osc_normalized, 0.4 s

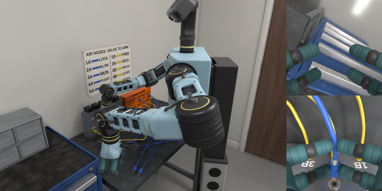R 510 -142 923, 10 -5 -99, 45 89 0, 2, tips 19 -8 110, 19 10 110, -19 11 108, -19 -12 108. L 294 372 1030, 0 -1 -100, -1 100 -1, 33, tips 19 25 110, 19 -25 110, -19 -25 110, -19 25 109. Base. Camera 84 919 1549, 17 -91 -37, -99 -17 -2

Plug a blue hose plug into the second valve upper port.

[0.047, -0.015, 0.008, -0.010, -0.043, 0.001, 1.00, 0.000, 0.000, 0.000, 0.000, 0.000, 0.000, 0.000, 0.000, 0.000, 0.000, 0.000, 0.000, 0.000, 0.000, 0.000, 0.000, 0.000, 0.000, 0.40, 0.000, 0.000, 0.000, 0.000, 0.000, 0.000, 0.000, 0.000, 0.000, 0.000, 0.000, 0.000, 0.000, 0.000, 0.000]
